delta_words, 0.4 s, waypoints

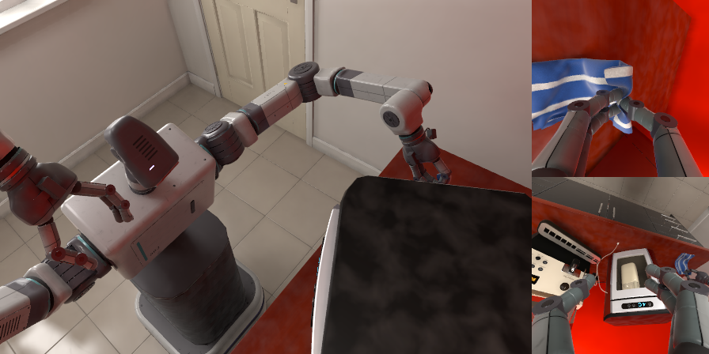R -300 506 299, 47 87 -18, 36 0 93, 69, tips 0 -44 146, 12 43 146, -12 43 147. L 374 842 606, 47 79 -40, 59 -62 -52, 0, tips 0 8 146, 12 -4 146, -12 -5 147. Camera 1868, -7 78 62, 100 9 0

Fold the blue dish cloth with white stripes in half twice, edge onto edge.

R left 1 away 1 tipaway 0 open 1t500500500i500500500m500500500 L left 1 up 1 tipaway 0t500474485i500519490m500520490
